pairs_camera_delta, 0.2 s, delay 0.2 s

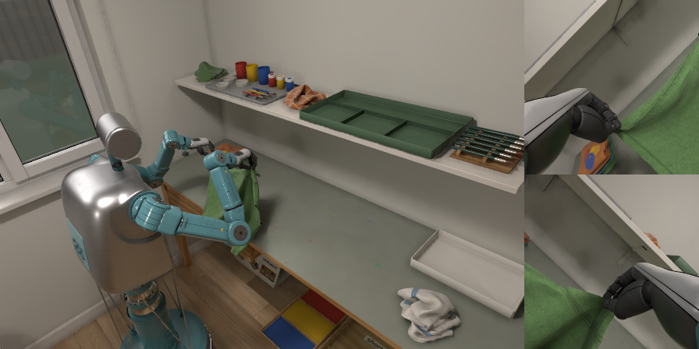R -50 -29 1511, 39 55 74, 57 -77 28, 0, tips 16 45 122, 21 57 125, 3 53 123. L -253 -89 1742, 36 66 66, -71 65 -27, 0, tips 13 -51 120, 22 -50 123, 5 -57 125. Base. Camera 1875, -9 -85 -52

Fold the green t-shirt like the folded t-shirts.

R: position x=+0 y=+0 z=+0 rotation rx=+0.0 ry=+0.0 rz=+0.0 thumb thumb_x=+5 thumb_y=+32 thumb_z=-19 index index_x=-2 index_y=-27 index_z=-14 middle middle_x=+1 middle_y=-9 middle_z=-5 | L: position x=+0 y=+0 z=+0 rotation rx=+0.1 ry=+0.0 rz=+0.0 thumb thumb_x=+7 thumb_y=-27 thumb_z=-17 index index_x=-2 index_y=+19 index_z=-11 middle middle_x=+0 middle_y=+14 middle_z=-8 | base forward=+8 left=+0 turn_left=+0.0
